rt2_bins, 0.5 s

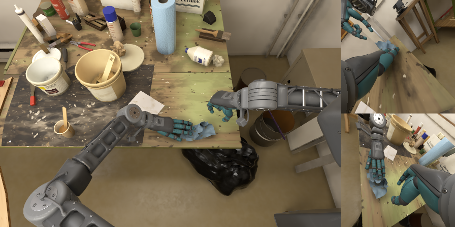R 460 19 911, -7 -4 -100, 77 64 -8, 24, tips 15 20 124, 15 75 125, 6 44 73, -10 40 65. L 472 209 765, 7 -19 -98, 19 97 -17, 33, tips 56 -104 74, 27 -147 92, 4 -158 97, -18 -145 97. Base. Camera 145 215 1587, 46 -3 -89, -13 -99 -4

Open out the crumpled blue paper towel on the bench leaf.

0 121 162 126 144 107 185 195 127 127 129 127 129 129 128 128 129 128 128 128 129 131 123 128 128 128 204 128 128 128 127 130 131 128 129 129 128 128 128 128 128 128
